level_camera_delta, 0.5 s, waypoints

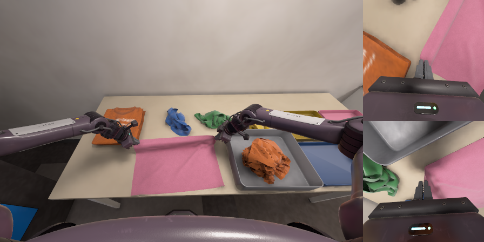R 211 655 415, -27 94 20, -37 9 -93, 2. L -256 653 385, 27 93 25, 46 10 -88, 2. Base. Head 0 50. Camera 756, 0 77 64, 100 0 0

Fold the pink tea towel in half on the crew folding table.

R501537539480525481498 L505537546478477519498 B500500500
